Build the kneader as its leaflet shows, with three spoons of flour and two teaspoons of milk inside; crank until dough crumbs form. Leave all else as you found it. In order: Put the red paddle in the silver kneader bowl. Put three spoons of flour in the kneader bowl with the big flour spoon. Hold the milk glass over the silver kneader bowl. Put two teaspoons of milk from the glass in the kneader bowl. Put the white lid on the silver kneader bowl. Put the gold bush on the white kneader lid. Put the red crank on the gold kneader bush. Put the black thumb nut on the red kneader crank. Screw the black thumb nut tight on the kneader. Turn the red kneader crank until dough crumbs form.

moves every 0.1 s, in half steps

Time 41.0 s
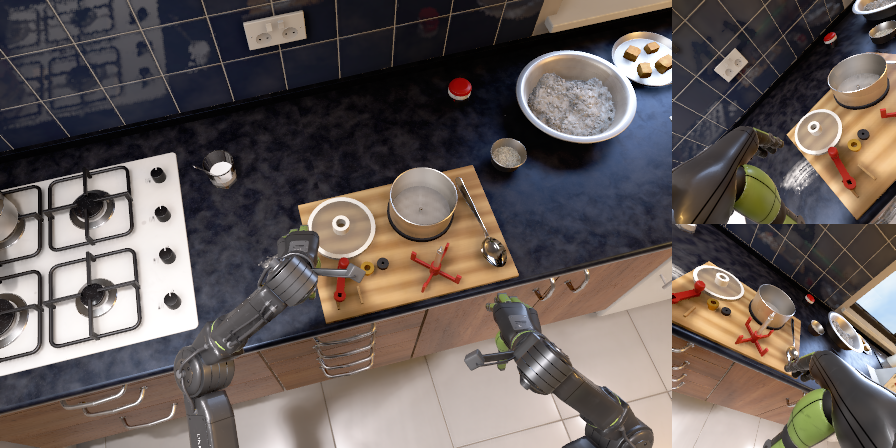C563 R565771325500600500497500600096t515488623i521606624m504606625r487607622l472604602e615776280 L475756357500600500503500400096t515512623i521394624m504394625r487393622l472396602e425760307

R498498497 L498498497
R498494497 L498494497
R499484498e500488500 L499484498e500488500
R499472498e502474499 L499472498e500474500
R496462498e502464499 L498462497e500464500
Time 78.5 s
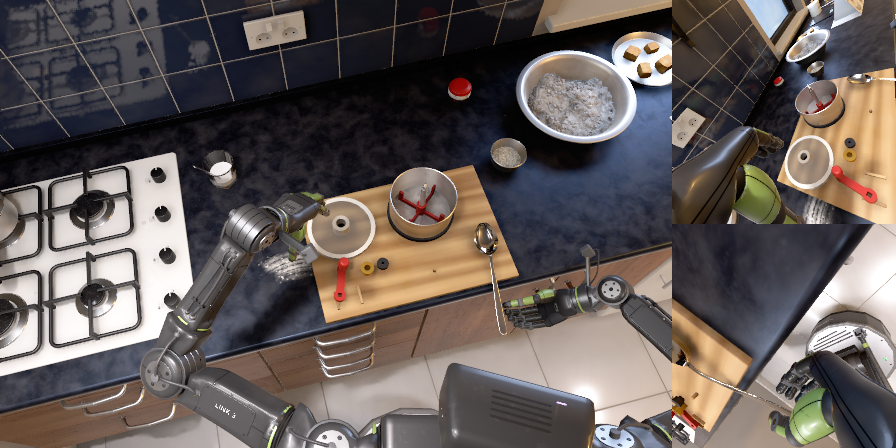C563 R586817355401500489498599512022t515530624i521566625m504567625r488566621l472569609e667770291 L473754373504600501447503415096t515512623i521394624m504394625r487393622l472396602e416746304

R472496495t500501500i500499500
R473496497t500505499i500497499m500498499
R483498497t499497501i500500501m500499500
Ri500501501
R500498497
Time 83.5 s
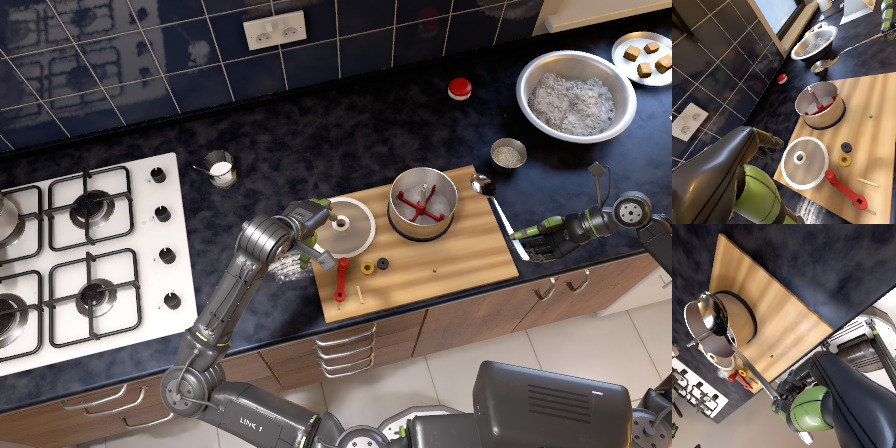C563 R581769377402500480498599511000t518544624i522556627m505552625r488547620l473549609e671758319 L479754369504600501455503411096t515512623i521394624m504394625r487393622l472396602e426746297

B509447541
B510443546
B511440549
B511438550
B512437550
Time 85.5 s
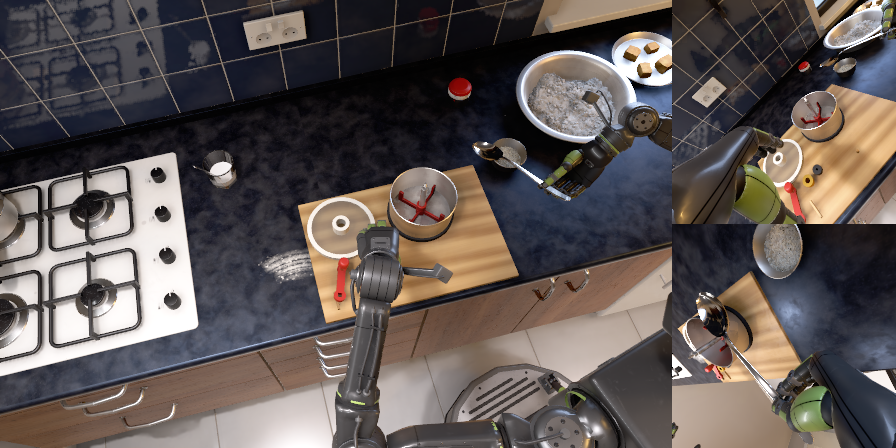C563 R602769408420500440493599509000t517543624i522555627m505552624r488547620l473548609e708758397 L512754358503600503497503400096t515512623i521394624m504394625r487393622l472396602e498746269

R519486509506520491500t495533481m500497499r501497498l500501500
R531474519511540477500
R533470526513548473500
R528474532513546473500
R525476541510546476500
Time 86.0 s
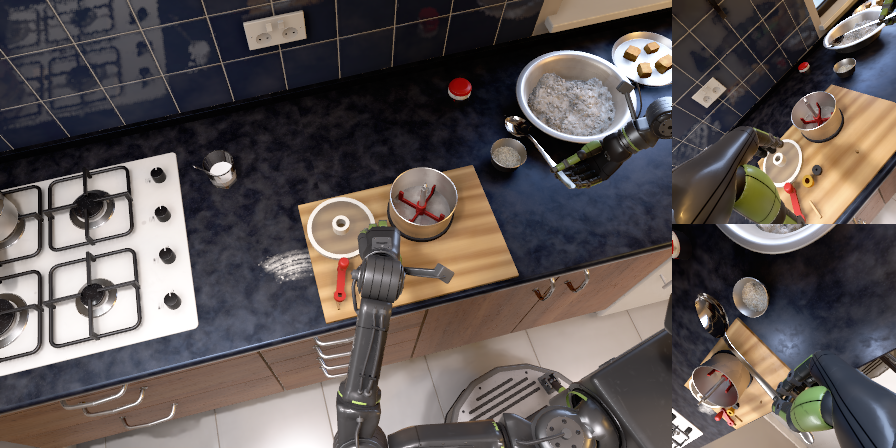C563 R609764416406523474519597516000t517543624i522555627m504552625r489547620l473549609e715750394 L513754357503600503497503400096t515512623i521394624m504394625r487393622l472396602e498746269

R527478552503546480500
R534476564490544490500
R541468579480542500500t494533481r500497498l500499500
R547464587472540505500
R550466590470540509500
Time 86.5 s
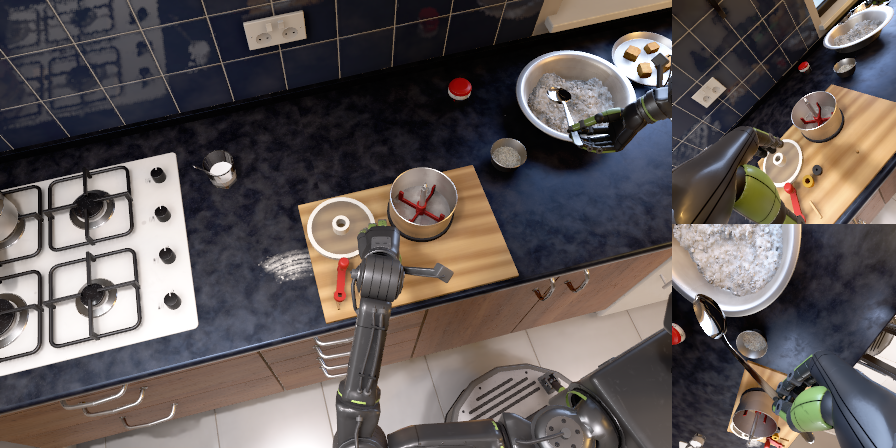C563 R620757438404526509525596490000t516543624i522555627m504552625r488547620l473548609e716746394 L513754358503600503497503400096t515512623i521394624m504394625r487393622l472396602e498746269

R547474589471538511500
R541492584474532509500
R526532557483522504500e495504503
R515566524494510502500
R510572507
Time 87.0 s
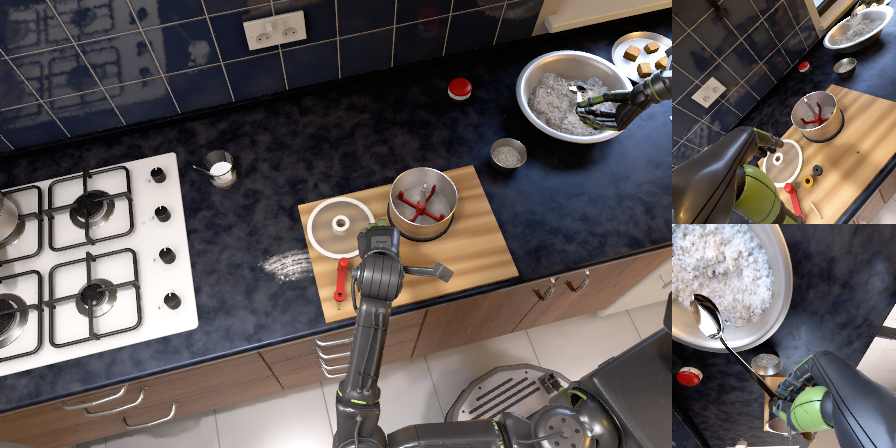C563 R628764455406523525515594470000t516543624i522555627m504552625r488548620l473548609e715747394 L512754358503600503497503400096t515512623i521394624m504394625r487393622l472396602e498746269

R507564503
R503552505
R502548506
R502546506
R504542509
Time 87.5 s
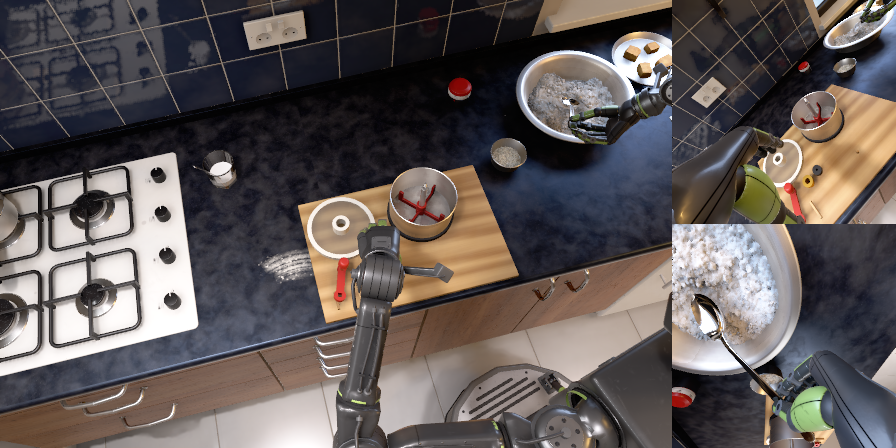C563 R629779457406523525515594470000t516543624i522555627m504552625r488548620l473548609e716752393 L513754358503600503497503400096t515512623i521394624m504394625r487393622l472396602e498746269

R510528520502502499500t494532482i496470484m500497499l500501500
R514514534503502498500
R517506542505500497500
R517502544506500498500
R517502544506500498500
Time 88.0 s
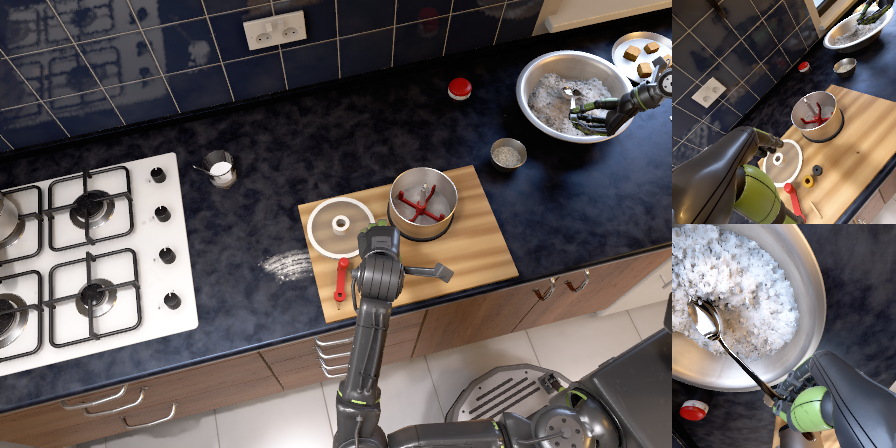C563 R633783468406524526517595473000t516543624i522555626m504552625r488548620l473549609e712754396 L513754358503600503497503400096t515512623i521394624m504394625r487393622l472396602e498746269

R519502543
R519502543506502498500
R516506540508502497500
R509510523517500493500
R501510504527500490500
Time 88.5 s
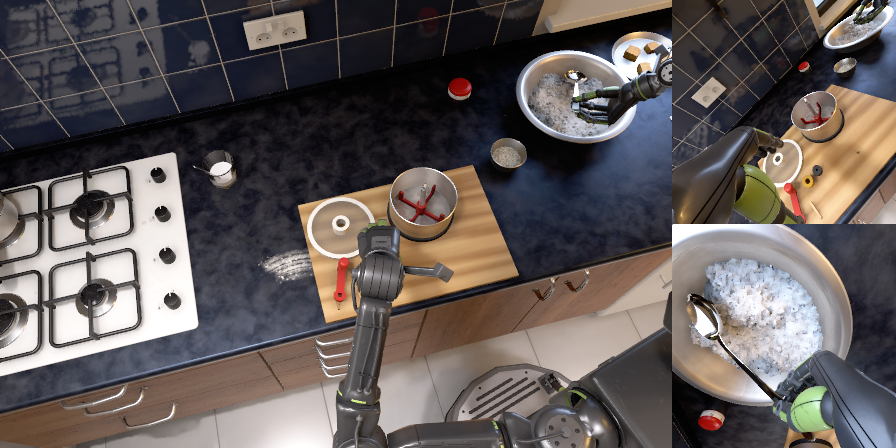C563 R637786477407525528521596483000t516543624i522555626m504552625r488548620l473549609e706754399 L513754358503600503497503400096t515512623i521394624m504394625r487393622l472396602e498746269

R499504491530502491500e537498483
R499498488529502492500e538494480
R499492488528502495500
R496490488527502496500
R496490483528502495500
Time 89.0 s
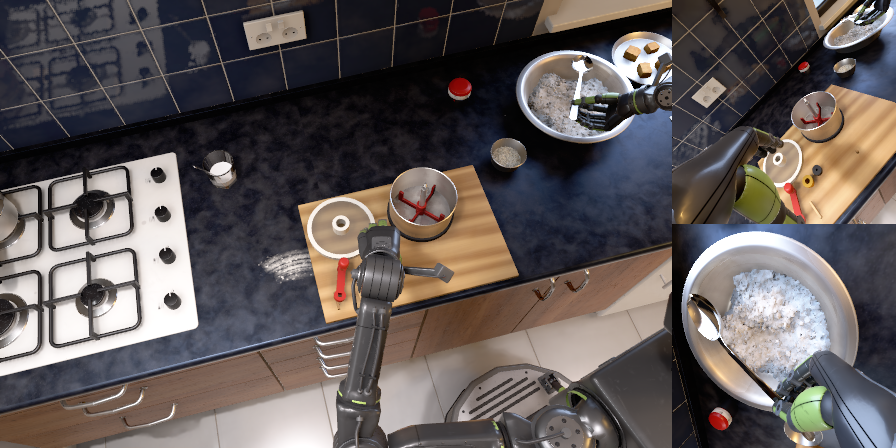C563 R636785475410523536527596508000t515543624i522555626m504552625r488548620l473549609e715754394 L513754358503600503497503400096t515512623i521394624m504394625r487393622l472396602e498746269

R494490482531502495500i496470483r501495497l500499500
R495492479534502496500
R495494479535500494500
R494494482537500493500
R495494489535500494500
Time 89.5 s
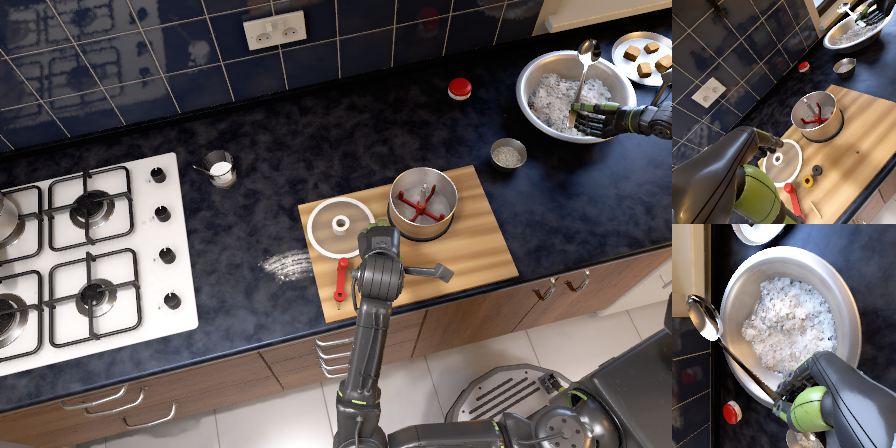C563 R634784471411515543533587538000t515542624i522554626m504552625r489548620l473548609e722754389 L513754358503600503497503400096t515512623i521394624m504394625r487393622l472396602e498746269

R497496492522500496500
hold
R502498499
hold
R501494494496500501500
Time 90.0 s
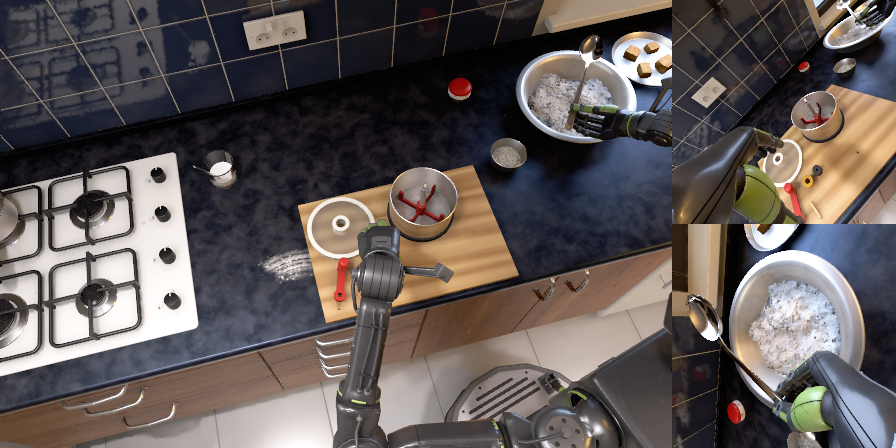C563 R634784470411514544534584542000t515542624i522554626m504552625r489548620l473548609e723754388 L513754358503600503497503400096t515512623i521394624m504394625r487393622l472396602e498746269

R495474472476502507500
R489450447454502515500
R490440438444500521500
R495442445441500520500
R497442458441500520500
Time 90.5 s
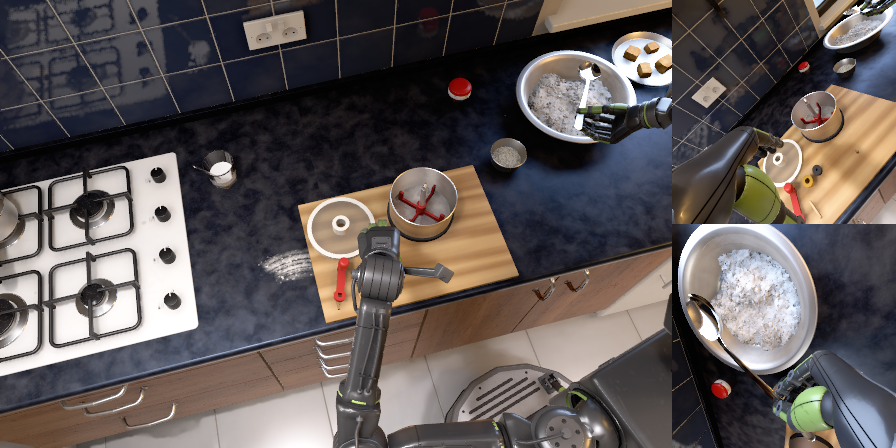C563 R632771458409518538519598499000t515542624i522554626m504552625r489548620l473548609e724750387 L513754357503600503497503400096t515512623i521394624m504394625r487393622l472396602e498746269

R498444467442498522500
R502448479442498522500
R505452487442498519500e476490517
R508462494445500520500e474492519
R511476502450500519500e472498520
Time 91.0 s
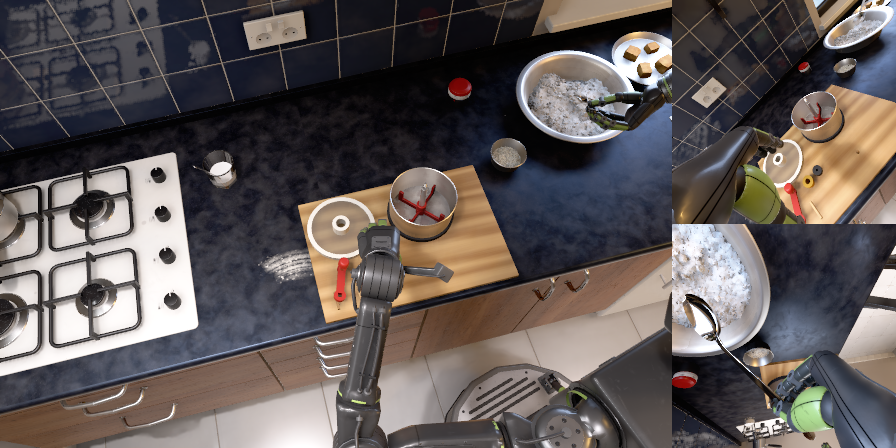C563 R633760454406517529500586448000t515542624i522554626m504552625r489549620l473548609e719748392 L513754358503600503497503400096t515512623i521394624m504394625r487393622l472396602e498746269

R513498511460500514500
R512518516474500509500
R511536522486500505500t496532482i496470483m500498499r500496498
R511542526495500503500
R513534528
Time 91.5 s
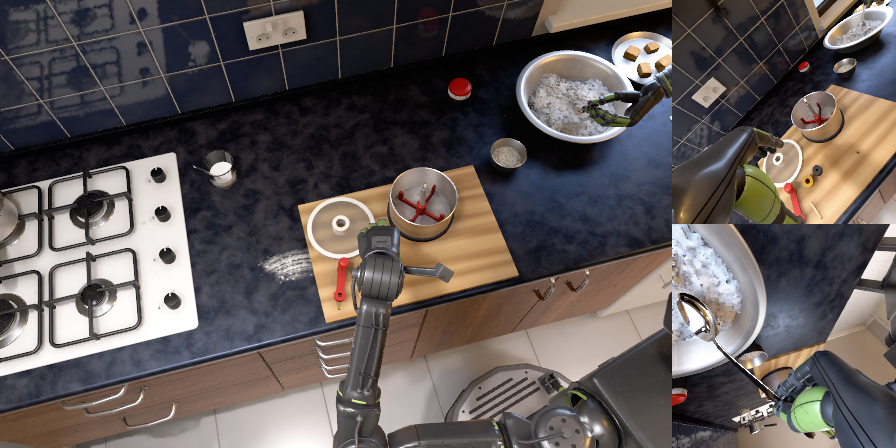C563 R636767460404515525494575434000t515542624i522554626m504553626r488549620l473548609e713751395 L513754358503600503497503400096t515512623i521394624m504394625r487393622l472396602e498746269

R514520530502500499500t497532482r501494497
R513512532505500497500
R512508533508500497500
R512510533508500497500
R512512531510502497500
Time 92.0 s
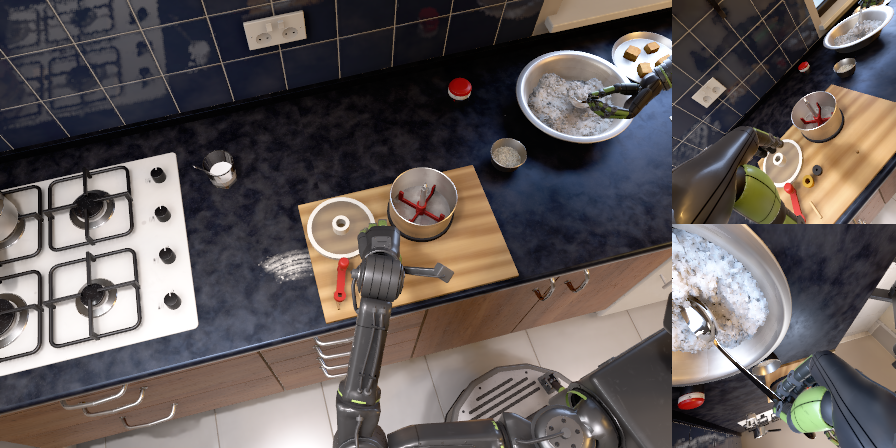C563 R640772469405516526496578437000t515542624i522554626m504553626r488549620l473548609e705751399 L513754358503600503497503400096t515512623i521394624m504394625r487393622l472396602e498746269

R510514525515502497500
R510518520518502494500
R510520517521502492500
R509522516521502492500
R505524511521502492500
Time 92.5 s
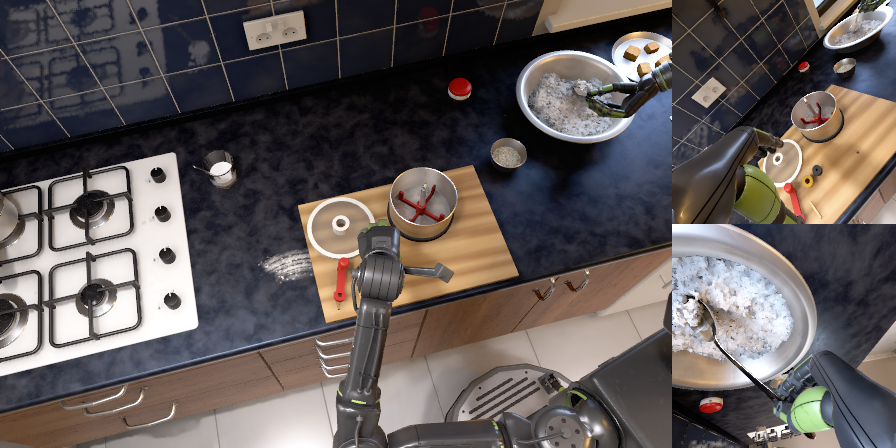C563 R642778475406517530500588452000t515542624i522554626m504553625r488549620l473548609e705752399 L513754358503600503497503400096t515512623i521394624m504394625r487393622l472396602e498746269

R502526506526502491500
R500526497530502491500
R499526488532502490500
R497522482533502491500
R496516483533502491500
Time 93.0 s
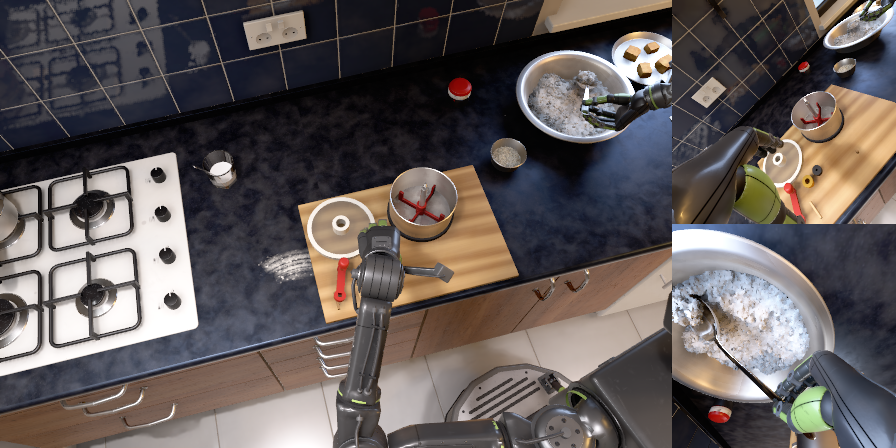C563 R642785474408516536508597478000t515542624i522554626m504553625r488549620l473548609e715755393 L513754358503600503497503400096t515512623i521394624m504394625r487393622l472396602e498746269

R495504486531502492500
R495494486530502493500
R495488486530502493500e526486484
R495486486531502492500
R496482483533500488500
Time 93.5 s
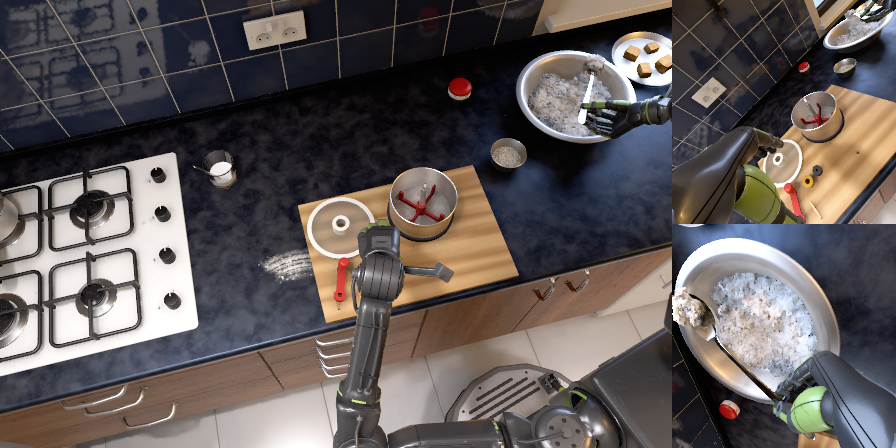C563 R640784471410512542516598507000t515542624i522554626m504553625r488549620l473548609e723753388 L513754358503600503497503400096t515512623i521394624m504394625r487393622l472396602e498746269

R496484481534500486500t498532483i496470483
R496482483535500487500
R496482488533500488500
R497488492520500493500
hold
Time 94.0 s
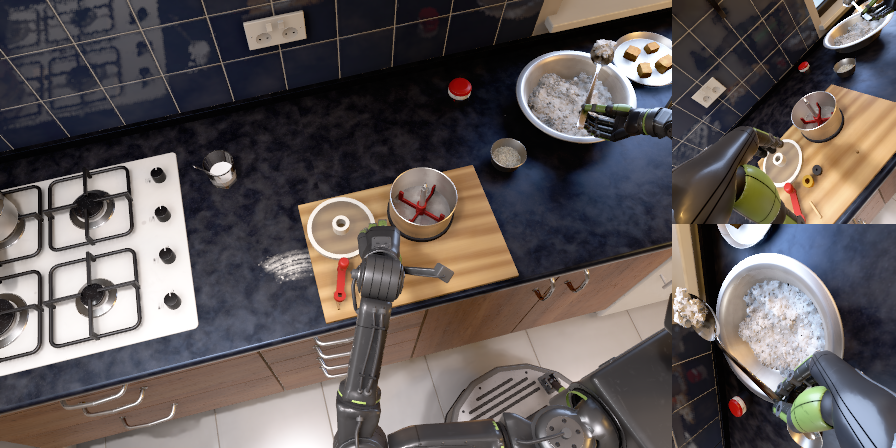C563 R639780468411510544526592530000t515542624i522554626m504553625r488548620l473548609e727752384 L513754358503600503497503400096t515512623i521394624m504394625r487393622l472396602e498746269

hold
hold
hold
R499496496503500500500
hold
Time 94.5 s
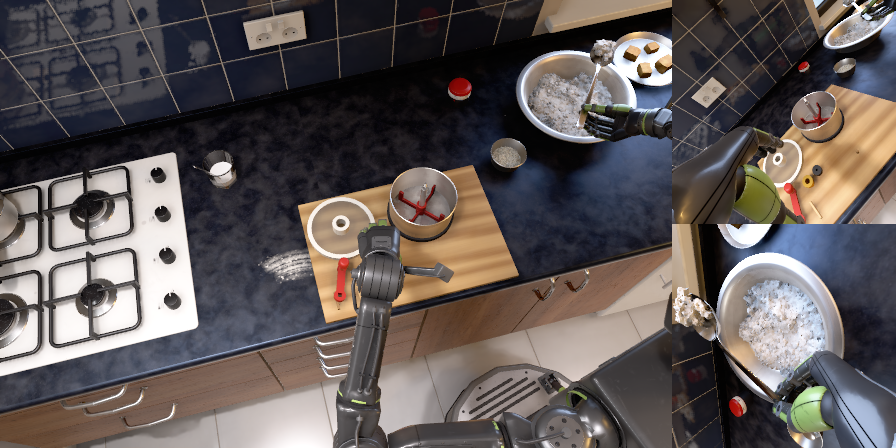C563 R639781468411510544525592531000t515542624i522554626m504553625r488548620l473548609e728752384 L513754358503600503497503400096t515512623i521394624m504394625r487393622l472396602e498746269

hold
hold
hold
hold
R500496497
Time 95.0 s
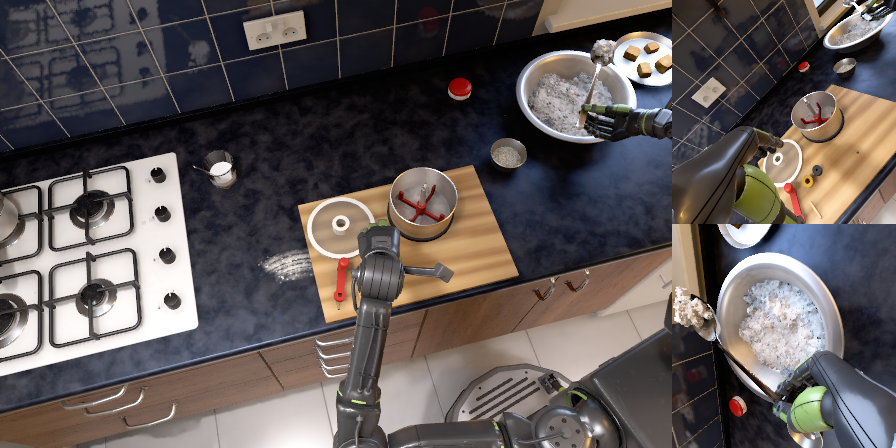C563 R639781468411510544525592531000t515542624i522554626m504553625r488548620l473548609e728752384 L513754358503600503497503400096t515512623i521394624m504394625r487393622l472396602e498746269

R500496497502498499500
R508494487504490499500
R515490477510478500500
R519490472514472500500
R518492470514472500500
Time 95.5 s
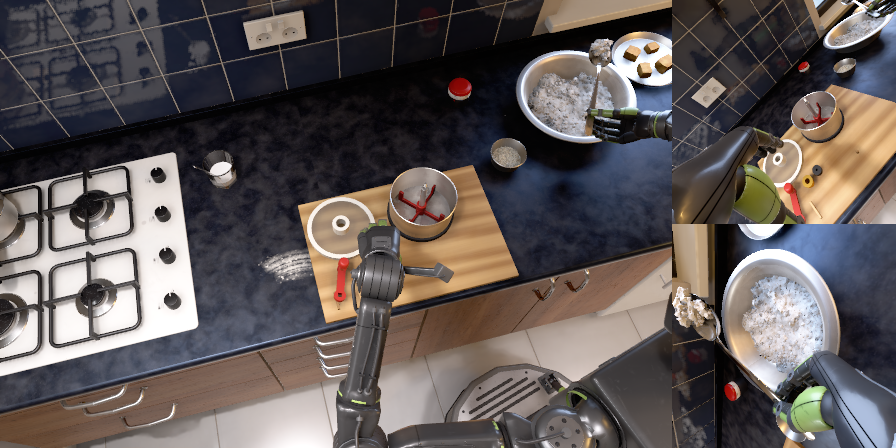C563 R642779462405507530520589541000t515542624i522554626m504553625r488548620l473548609e731751381 L513754358503600503497503400096t515512623i521394624m504394625r487393622l472396602e498746269

R506494467511472502500t499532483i496469482r501494497
R492496461508472501500
R477498457504472499500
R466500453502472499500
R459498450502472499500
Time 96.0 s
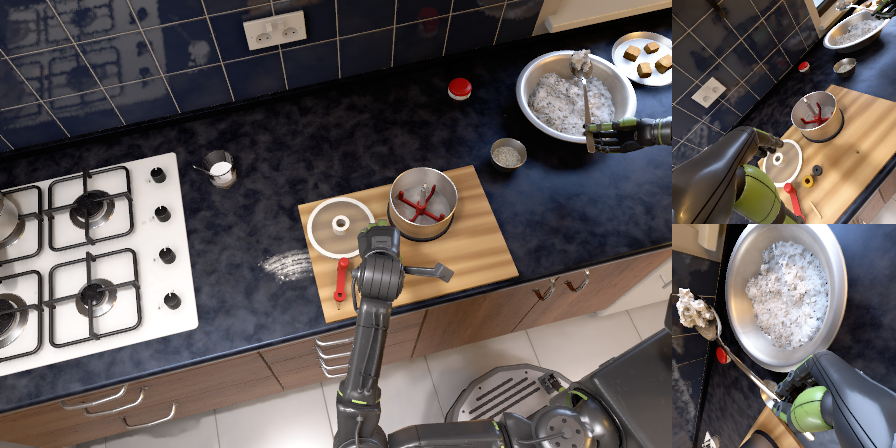C563 R636779451400506504508587548000t515542624i522554626m504552625r488548619l473548609e733751379 L513754358503600503497503400096t515512623i521394624m504394625r487393622l472396602e498746269

R459498450500474500500
R461498452500474500500
R461498456500472500500
R461496459500472500500
R460496462500474500500
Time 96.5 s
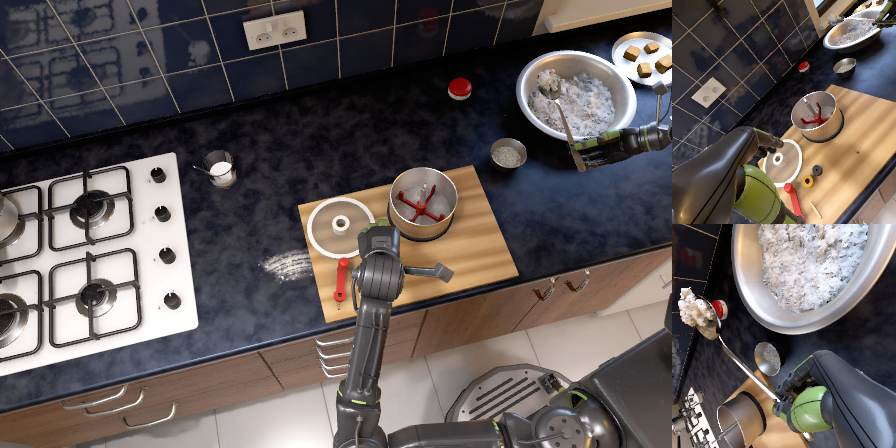C563 R625779438402506479495588548000t515542624i521554626m504552625r488548619l473548609e729753382 L513754358503600503497503400096t515512623i521394624m504394625r487393622l472396602e498746269

R459496463501474502500
R457496464501472502500e472510523
R457498464500472500500e467508526
R458500469500472500500
R456500470500474500500
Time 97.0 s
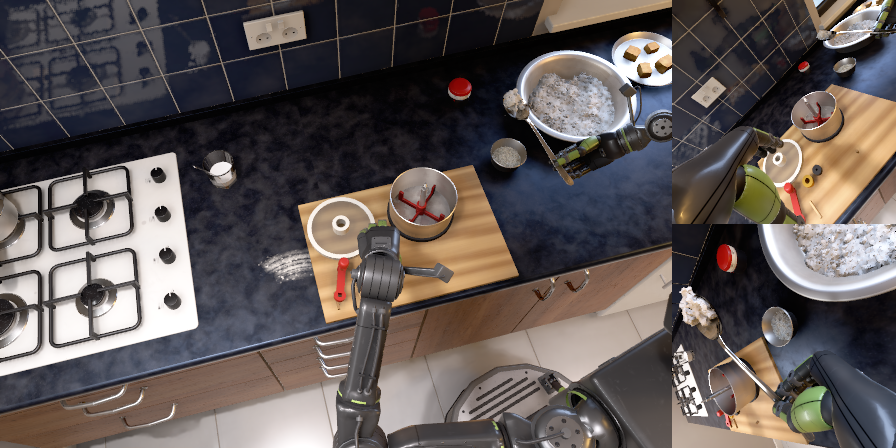C563 R613780428411506454483588544000t515542624i521554626m504552625r488548619l473548609e721756389 L512754358503600503497503400096t515512623i521394624m504394625r487393622l472396602e498746269

R455496471500474500500
R451498473500474500500
R450498474501474502500
R448500476501472502500
R449500477500472500500
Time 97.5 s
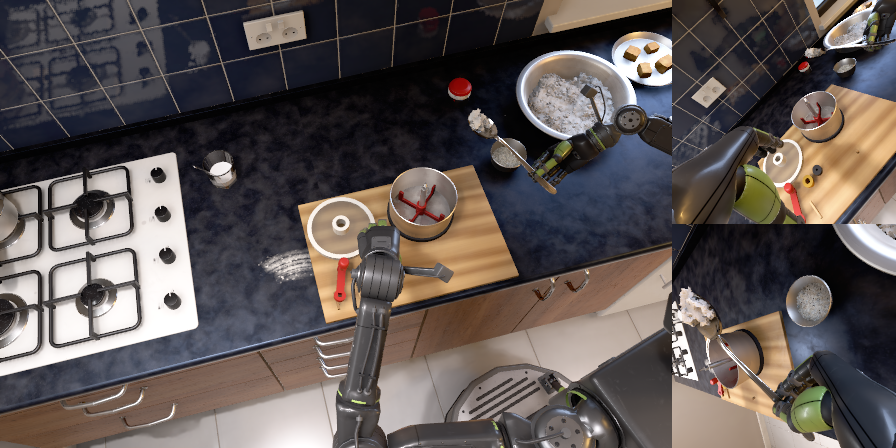C563 R600780421426505433472588538000t515542624i521554626m504552625r488548619l473548609e707760397 L513754358503600503497503400096t515512623i521394624m504394625r487393622l472396602e498746269

R448500478500474500500
R447500481500476500500
R453502479500476497500e434496518
R463502475499480496500
R473502470497484495500
